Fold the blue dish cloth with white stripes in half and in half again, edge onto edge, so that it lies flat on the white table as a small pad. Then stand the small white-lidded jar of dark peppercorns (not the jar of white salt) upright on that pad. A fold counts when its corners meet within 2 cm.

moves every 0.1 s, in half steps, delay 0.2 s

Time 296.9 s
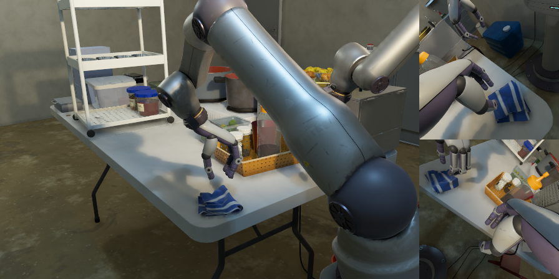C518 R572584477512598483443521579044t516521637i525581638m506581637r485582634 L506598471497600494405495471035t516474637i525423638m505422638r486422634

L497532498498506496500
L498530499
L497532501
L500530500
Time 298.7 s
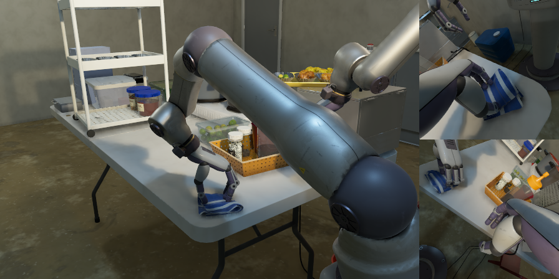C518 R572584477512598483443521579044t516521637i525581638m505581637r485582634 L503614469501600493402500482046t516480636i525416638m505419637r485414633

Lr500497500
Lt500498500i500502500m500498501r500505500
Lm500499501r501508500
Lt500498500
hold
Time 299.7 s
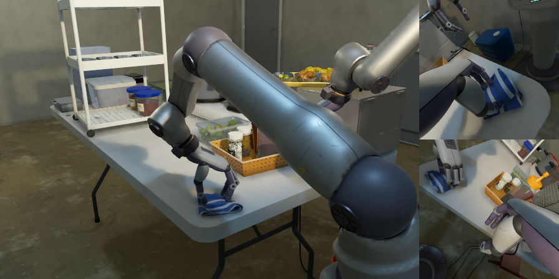C518 R572584477512598483443521579044t516521637i525581638m506581637r485582634 L503614469501600493402500482045t517479636i525416638m506419636r486420633

L501466498i500502500r500501500
L500460493501500503500t500502501i500501500m500499501r500495500
L501456484503500507500
L502460482504500508500t500502500i500499500
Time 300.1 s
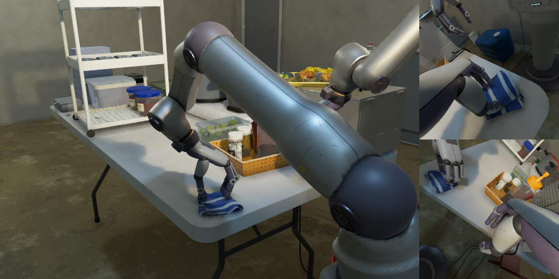C518 R572584477512598483443521579044t516521637i525581638m506581637r485582634 L503609469501600493402499482043t517477636i525418638m505418637r486422633

L500470486503500507500
L501482491
hold
hold
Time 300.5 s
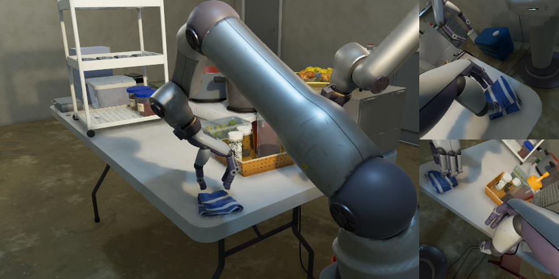C518 R572584477512598483443521579044t516521637i525581638m506581637r485582634 L503601466496600495402495482046t517480637i525418638m505417638r485417633

hold
L496506492504498491500t500505500i500495500m500495500r500495500
L491512484506496480500t500507500i501493500m500493500r499493500
L488518478509494472500
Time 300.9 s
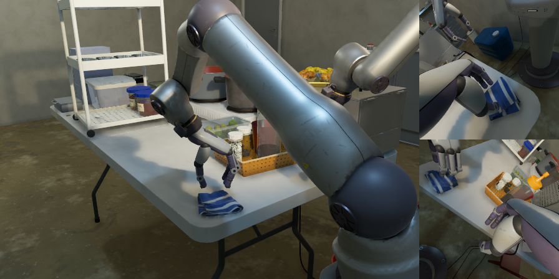C518 R572584477512598483443521579044t516521637i525581638m505581637r485582634 L503600466496600495402495482046t517480637i525417638m505417638r485417633

L490522476510494468500
L490524476510494468500
L490524479511494469500
L492522483507494478500
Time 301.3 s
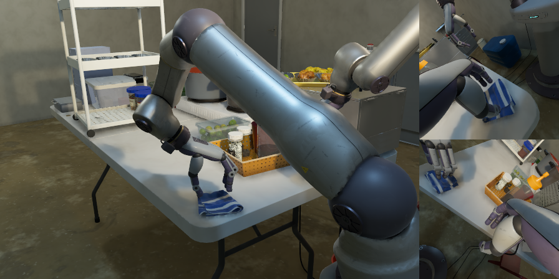C518 R572584477512598483443521579044t516521637i525581638m505581637r485582634 L502604462515599501404515478059t516486637i526411638m505410638r485410633

L497520491503496488500
L501520496
L501522498
L504520501
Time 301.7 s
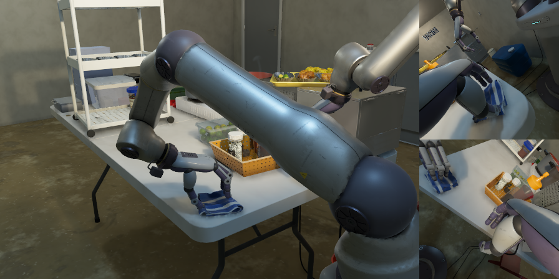C518 R572584477512598483443521579044t516521637i525581638m506581637r485582634 L501608458531595508408532476060t516487637i526411638m505410638r485410633

L502518501
L502514501
hold
Lt500503501
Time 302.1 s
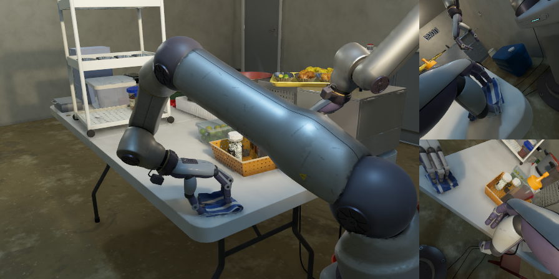C518 R572584477512598483443521579044t516521637i525581638m505581637r485582634 L501612458531595508408532476059t517485636i526411638m505410638r485410633

hold
L504512501501502496500t499504501
L507512497
L511512495
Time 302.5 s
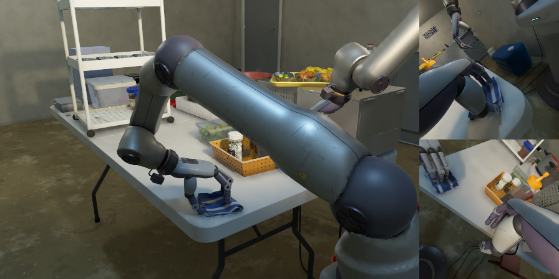C518 R572584477512598483443521579044t516521637i525581638m505581637r485582634 L501612458530595508408531475058t517485637i526411638m505410638r485410633

L514512493t500504500
L516512491
L516514491
L514514493t505500501
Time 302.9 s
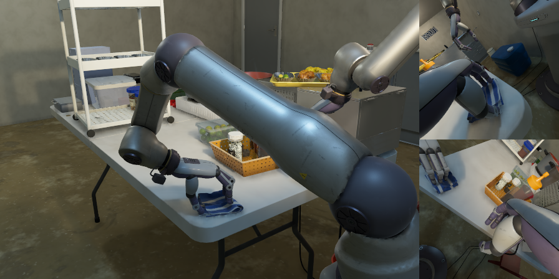C518 R572584477512598483443521579044t516521637i525581638m506581637r485582634 L502611457530595508408531476062t513489637i526411638m505410638r485410633

Lt507499501
L508514496t508498501
Lt509497501
Lt510497501
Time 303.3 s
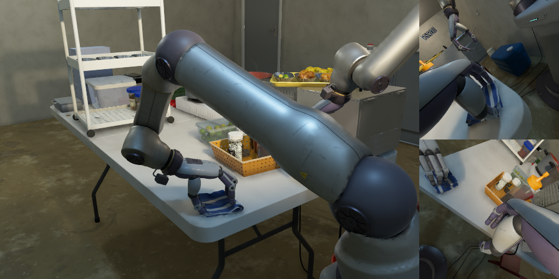C518 R572584477512598483443521579044t516521637i525581638m505581637r485582634 L504611457529595508408530477063t511490636i526411638m506410638r485410633

Lt510498501
hold
Lt508500501
hold
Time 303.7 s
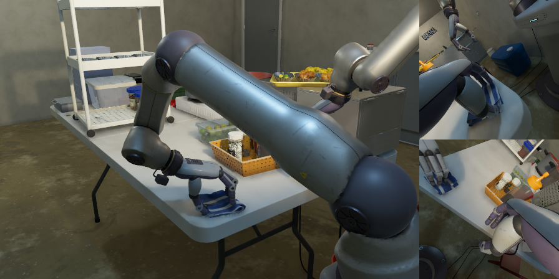C518 R572584477512598483443521579044t516521637i525581638m506581637r485582634 L504612457529595508408530477059t516485637i526411638m506410638r485410633

Lt506502501
Lt505504500
L504512498
L499510502t504505500
L491506506t504506501
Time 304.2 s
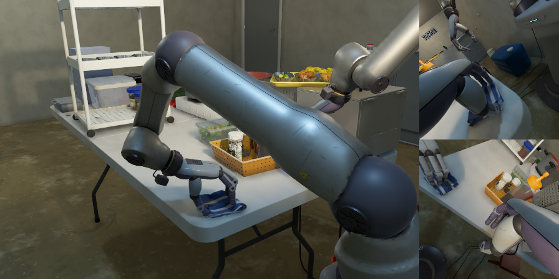C518 R572584477512598483443521579044t516521637i525581638m505581637r485582634 L504612456530595508408531477057t518484637i526411638m505410638r485410633

L491496506
L496486502t500508500
L506480499504498505500t498506500
L512478496509498516500t496500499
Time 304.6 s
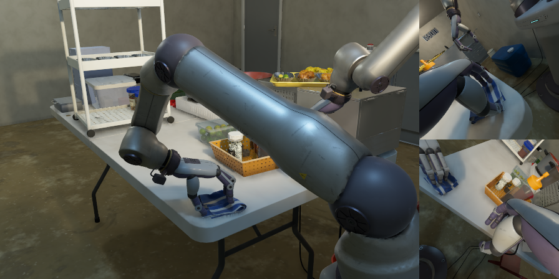C518 R572584477512598483443521579044t516521637i525581638m506581637r485582634 L503611457531595507408532476060t522487638i526411638m505410638r485410633

L518476495510496524500t495497500
L521474495511496527500
L522470493513496528500t498498500
L520472492513498528500
